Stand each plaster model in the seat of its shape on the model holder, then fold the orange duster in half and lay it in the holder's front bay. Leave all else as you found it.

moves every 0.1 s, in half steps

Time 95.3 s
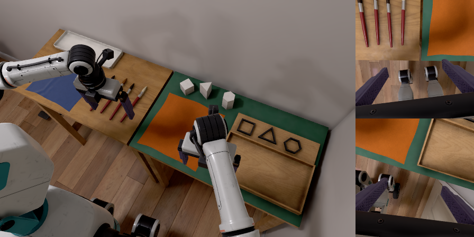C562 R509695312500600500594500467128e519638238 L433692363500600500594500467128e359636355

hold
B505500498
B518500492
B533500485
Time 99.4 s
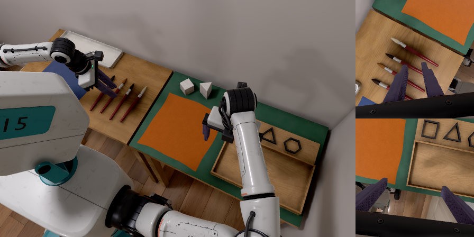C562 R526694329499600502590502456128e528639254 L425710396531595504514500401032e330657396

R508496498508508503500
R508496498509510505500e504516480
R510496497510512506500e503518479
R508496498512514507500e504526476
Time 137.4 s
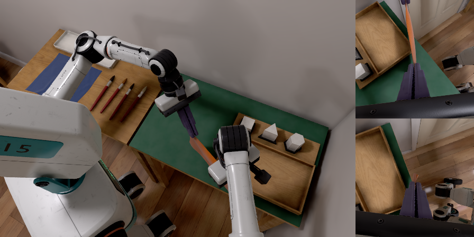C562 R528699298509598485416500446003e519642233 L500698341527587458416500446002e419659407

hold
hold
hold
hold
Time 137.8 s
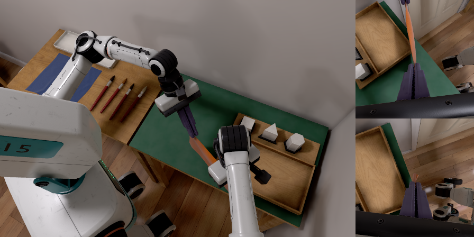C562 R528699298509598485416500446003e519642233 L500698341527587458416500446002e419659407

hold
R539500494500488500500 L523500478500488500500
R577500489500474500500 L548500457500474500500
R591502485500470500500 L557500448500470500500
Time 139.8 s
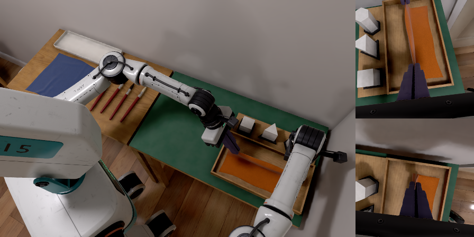C562 R582724310515599491452500412003e527658255 L537723334543587475452499413002e441662386

R522550541 L522550541
R521550539 L521548539502498499500
R520546537 L519546535
R513526523 L511528523
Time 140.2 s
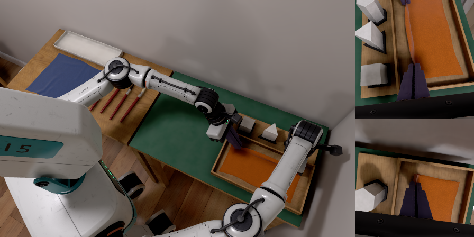C562 R586734319515599491452500412003e526665267 L541733343544587476452500412002e442670387

R505508506
L500500500500500500500
hold
hold
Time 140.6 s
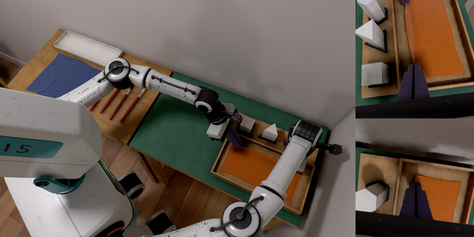C562 R587734319516598492453500412003e526666268 L541733343544587476452500412002e442671387

R499504498501500502526 L500502500500500500526
hold
L500500500
hold
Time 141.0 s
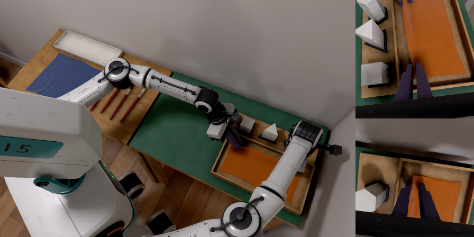C562 R587734319515599492453500412028e526666268 L541733343544587476452500412019e442671387

hold
hold
R498494501 L500496500
R496478500 L490480503
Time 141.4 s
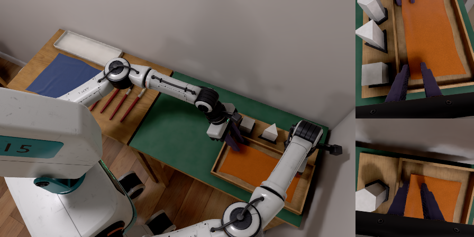C562 R586733319515599492453500412029e526666268 L541733343544587476452500412028e442671387

R493458499500500500505 L480458505500500500505
R488434499 L469434510
R485420501498500501511 L461418512500500500512e470448526
R482410500 L458410514e464446526
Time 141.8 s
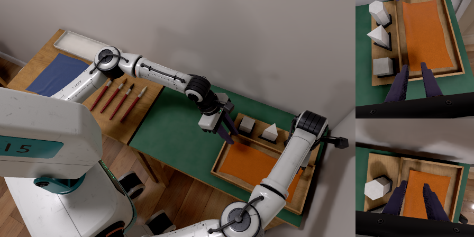C562 R584718319515599492453500412040e525660268 L534717346544586477452501412039e436662392

R482412500 L460414513e468454520
R488446499 L475446508
R496484500
hold
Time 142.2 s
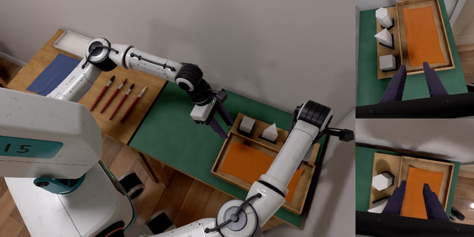C562 R582708319515599492453500412040e523654268 L529707347544587476452500412040e432656395

hold
hold
L500500500
hold
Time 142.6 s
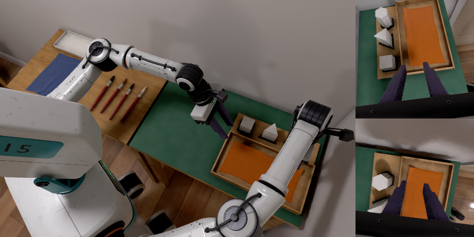C562 R582708319515599491453499412040e523654268 L529707347544587476452500412040e432656395

hold
hold
hold
hold
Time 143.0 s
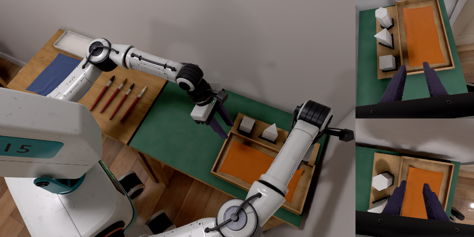C562 R582709319515599491453499412040e523654268 L529707347544587476452500412040e432656395

done
